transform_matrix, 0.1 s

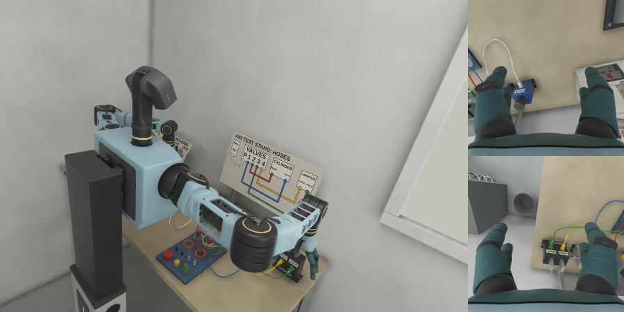R 323 -506 218, -1 0 -100, -21 98 0, 112, tips 19 -66 131, 19 66 131, -19 66 131, -19 -66 131. L 356 267 213, 1 -1 -100, 23 97 -1, 112, tips 19 66 131, 19 -66 131, -19 -66 131, -19 66 131. Base. Camera -380 -732 856, 72 57 -39, 66 -73 15
right matrix: -0.978 -0.210 -0.005 0.323 -0.210 0.978 0.004 -0.506 0.004 0.005 -1.000 0.218; gripper: 0.112; thumb: 0.019 -0.066 0.131; index: 0.019 0.066 0.131; middle: -0.019 0.066 0.131; ring: -0.019 -0.066 0.131
left matrix: -0.974 0.229 0.006 0.356 0.228 0.974 -0.008 0.267 -0.008 -0.006 -1.000 0.213; gripper: 0.112; thumb: 0.019 0.066 0.131; index: 0.019 -0.066 0.131; middle: -0.019 -0.066 0.131; ring: -0.019 0.066 0.131
base: 0.000 0.000 0.000

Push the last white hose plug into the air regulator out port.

right matrix: -0.978 -0.210 -0.005 0.323 -0.210 0.978 0.003 -0.506 0.005 0.004 -1.000 0.218; gripper: 0.111
left matrix: -0.966 0.258 -0.001 0.347 0.258 0.966 0.000 0.295 0.001 0.000 -1.000 0.220
